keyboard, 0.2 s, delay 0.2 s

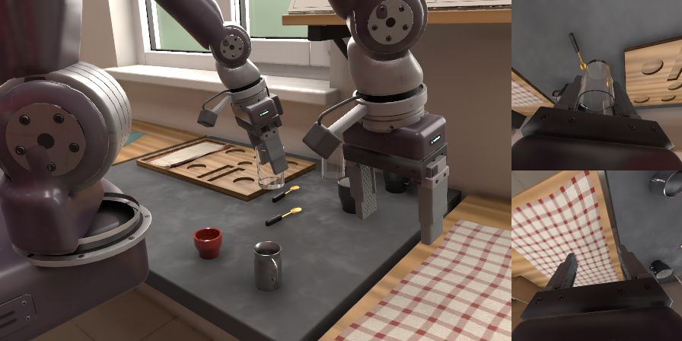R 152 228 458, 16 98 13, -64 0 77, 75. L 20 265 778, 29 95 12, -39 0 92, 53. Base. Camera 1161, -1 34 94, 100 4 0

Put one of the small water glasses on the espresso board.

L> a9 r1 w39 q2 x4
